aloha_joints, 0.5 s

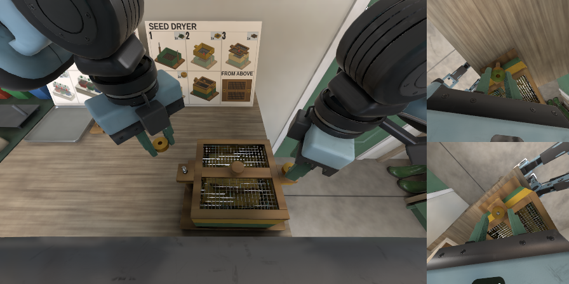R joints 124 44 -71 134 107 -103 -149, 346 -162 181, 0 0 -100, -89 46 0, 42. L joints 137 33 -82 123 110 -96 135, 373 102 210, 1 0 -100, 68 -73 0, 29. Torso joints 357. Base. Head 0 54. Camera 204 0 448, 59 0 -81, 0 -100 0
[2.391, 0.572, -1.438, 2.146, 1.925, -1.678, 2.361, 0.26, 2.159, 0.760, -1.246, 2.343, 1.860, -1.797, -2.609, 0.39, 0.357, 0.000, 0.000, 0.000, 0.001, 0.942]

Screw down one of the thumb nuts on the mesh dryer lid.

[2.392, 0.460, -1.478, 2.184, 1.904, -1.598, 2.580, 0.00, 2.155, 0.757, -1.249, 2.343, 1.855, -1.797, -2.617, 0.39, 0.358, 0.000, 0.000, 0.000, 0.001, 0.942]
